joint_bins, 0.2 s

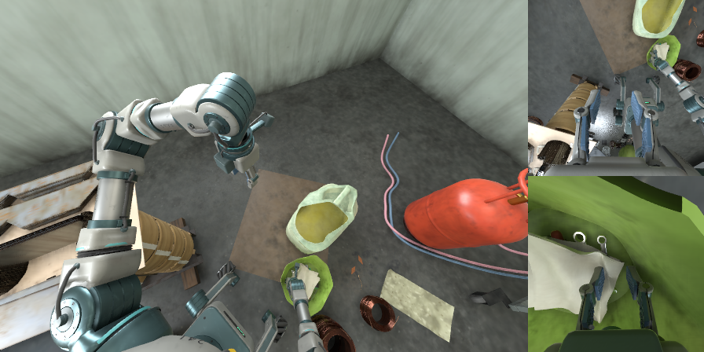R joints 57 8 -76 36 -143 38 16, 434 -124 32, 4 3 -100, -49 87 0, 37. L joints 141 48 -71 109 -68 115 68, 511 219 829, 0 0 -100, 1 -100 0, 48. Torso joints 5. Base. Camera 392 44 1226, 34 31 -89, 66 -75 0

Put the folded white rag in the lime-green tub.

128 124 128 120 131 125 124 98 128 128 128 128 128 128 128 126 128 128 128 128
